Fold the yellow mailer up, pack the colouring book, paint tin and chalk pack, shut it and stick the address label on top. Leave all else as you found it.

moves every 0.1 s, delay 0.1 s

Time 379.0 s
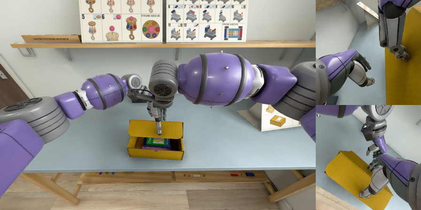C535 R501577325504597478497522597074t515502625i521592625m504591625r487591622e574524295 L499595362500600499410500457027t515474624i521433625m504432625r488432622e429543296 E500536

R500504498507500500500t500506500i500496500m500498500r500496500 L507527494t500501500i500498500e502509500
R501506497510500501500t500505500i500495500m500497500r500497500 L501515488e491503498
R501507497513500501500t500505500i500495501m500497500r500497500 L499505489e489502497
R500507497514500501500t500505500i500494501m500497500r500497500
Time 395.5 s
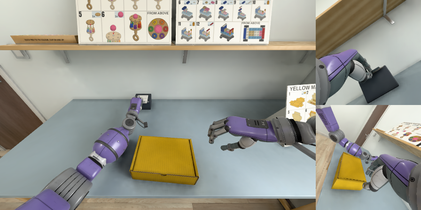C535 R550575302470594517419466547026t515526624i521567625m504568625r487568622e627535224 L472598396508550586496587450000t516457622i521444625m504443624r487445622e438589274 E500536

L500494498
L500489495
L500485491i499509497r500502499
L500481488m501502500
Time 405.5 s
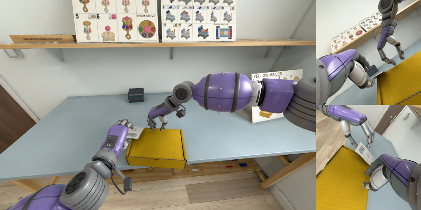C535 R500593335504600499403504524021t515529624i521565626m504565625r487566621e582529292 L468586323509570571492572431036t515480624i521429625m504429625r488428622e397587235 E500536

R500508497500496501500 L454492500499503501500e460443480
R500509499 L467493498t500503501e473454485
R500507500 L487497499t500500501e489480494
R500505501 L498500500500500500500e498497499
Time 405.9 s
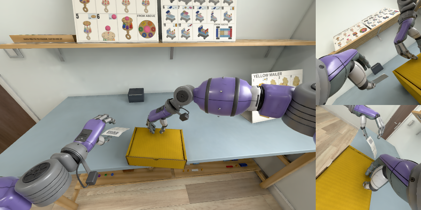C535 R499596333502600500401502516021t515529624i521565626m504565625r487566621e583532292 L451583325511571570488571430046t515486624i521425625m504425625r488425622e381565229 E500536

R500505500 Lt500498500
R501500500 Lt500498500
R501492500i499500500 Lt500497500
R500489490e505488497
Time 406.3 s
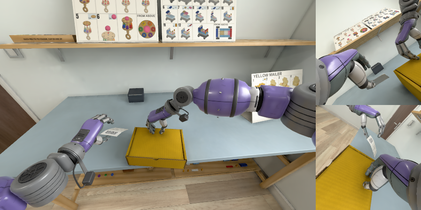C535 R499596333501600500401501516021t515529624i521565626m504565625r487566621e583532292 L450583324512571570488571430044t515484625i521425625m504425625r488424622e380564229 E500536

R500493474e511487494 Lt500498500
R501501474e509493495 Lt500498500
R501507488
R500509498
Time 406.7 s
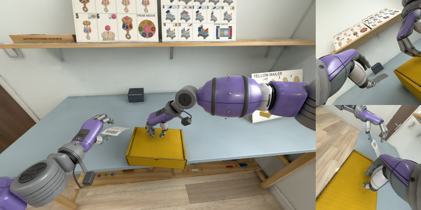C535 R499594325502600500401502517021t515529624i520565625m504565625r487566621e586528290 L450583324512571570488571430042t515481625i521425625m504425625r488424622e380564229 E500536

R500508500
R500505500
R500504500 Lt500500499
R500499500i501501500
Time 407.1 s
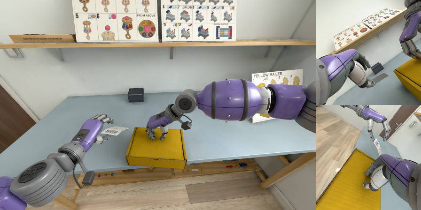C535 R499597325502600500401502517020t515529624i520564625m504565625r487566621e586529290 L450583324511571570488571430041t515481625i521425625m504425625r488424622e380564229 E500536

R500491500
R500488500 Lt499501500
hold
R500498500
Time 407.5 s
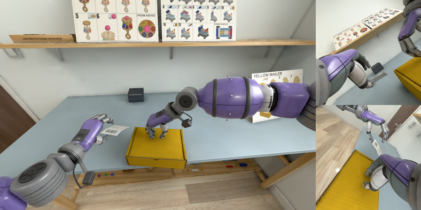C535 R499594325502600500401502517021t515529624i521565625m504565625r487566621e586528290 L450583324511571570488571430041t515481624i521425625m504425625r488424622e380564229 E500536

hold
hold
R501498500t500499500m500501500r500501500
R506485500500501500500 Lt500501501
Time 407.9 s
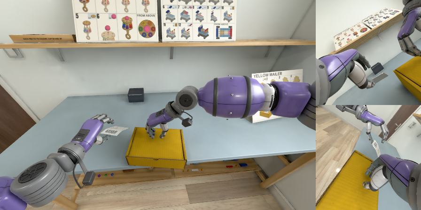C535 R499593325502600500401502517021t515529624i521565625m504565625r487566621e586528290 L450583324511571570488571430042t514481624i521425625m504425625r488424622e380564229 E500536

R513473499500502501500t500497500i500503500m500503500r500503500e513486491
R523476497500504502500r500502500e521486485 Lt501500500
R531485495501506502500t500497500i500503500m500503500r500502500
R536490495501507502500t500497500i500503500m500503500r500503500
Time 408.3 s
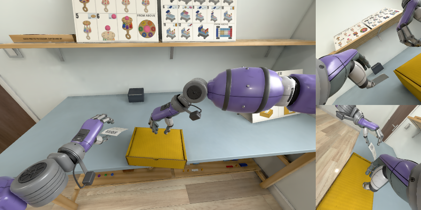C535 R505585324500600500402500520026t515526624i521567625m504567625r487568621e592523286 L450583324512571570488571430043t515482625i521425625m504425625r488424622e380564229 E500536

R539492495500507502500t500497500m500503500r500503500
R539492495500507501500t500496500i500504500m500504500r500504500
R538492495500507501500
R539493495500507502500t500495500i500504500m500504500r500504500e525502468
